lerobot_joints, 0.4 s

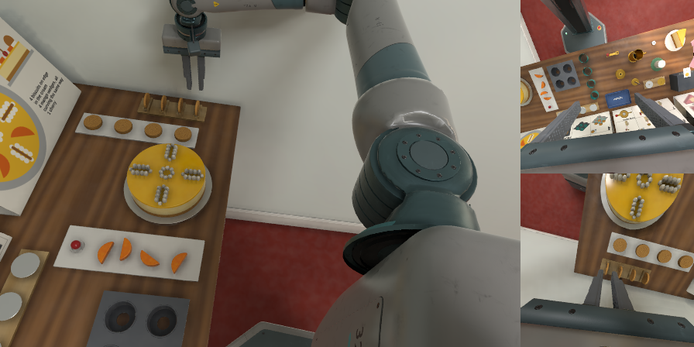R joints 83 87 -95 95 -97 78 -93, 458 -678 154, 1 -9 -100, 98 20 -1, 19. L joints 96 43 -62 119 -69 115 -98, 476 214 433, 0 0 -100, 0 100 0, 128. Torso joints 776. Base. Camera 245 -4 801, -1 -56 -83, -98 -17 13
{"right_j1.pos": 82.9, "right_j2.pos": 87.5, "right_j3.pos": -94.6, "right_j4.pos": 95.1, "right_j5.pos": -96.6, "right_j6.pos": 78.5, "right_j7.pos": -92.7, "right_grip.pos": 15, "left_j1.pos": 95.9, "left_j2.pos": 42.8, "left_j3.pos": -62.4, "left_j4.pos": 119.3, "left_j5.pos": -69.3, "left_j6.pos": 114.7, "left_j7.pos": -97.8, "left_grip.pos": 100, "t1.pos": 776.1, "forward.pos": 0.0, "left.pos": 0.0, "turn_left.pos": 0.0}

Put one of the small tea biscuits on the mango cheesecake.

{"right_j1.pos": 79.4, "right_j2.pos": 84.2, "right_j3.pos": -101.3, "right_j4.pos": 87.1, "right_j5.pos": -96.6, "right_j6.pos": 68.0, "right_j7.pos": -90.0, "right_grip.pos": 15, "left_j1.pos": 95.8, "left_j2.pos": 42.9, "left_j3.pos": -62.4, "left_j4.pos": 119.5, "left_j5.pos": -69.4, "left_j6.pos": 114.6, "left_j7.pos": -97.8, "left_grip.pos": 100, "t1.pos": 777.5, "forward.pos": -0.2, "left.pos": 0.1, "turn_left.pos": 0.0}
